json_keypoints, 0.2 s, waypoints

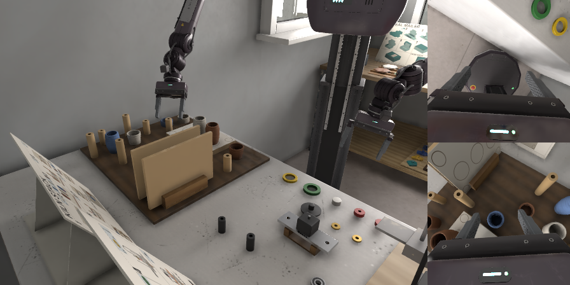R 382 -532 860, 59 19 -79, 31 -95 0, 76. L 213 114 789, 22 -19 -96, 5 -98 20, 110. Base. Camera 1228 82 1322, -78 -40 -49, -45 89 -1
{"right": {"points": [311.3, -555.4, 954.6, 366.8, -486.4, 860.5, 396.8, -577.6, 860.3]}, "left": {"points": [187.1, 136.6, 904.4, 216.4, 50.8, 802.4, 210.2, 178.0, 776.4]}, "base": [0.0, 0.0, 0.000]}

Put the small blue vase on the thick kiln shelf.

{"right": {"points": [330.6, -581.7, 945.3, 405.6, -528.8, 854.4, 411.7, -624.7, 854.4]}, "left": {"points": [187.2, 136.9, 904.2, 216.5, 51.1, 802.3, 210.3, 178.3, 776.2]}}
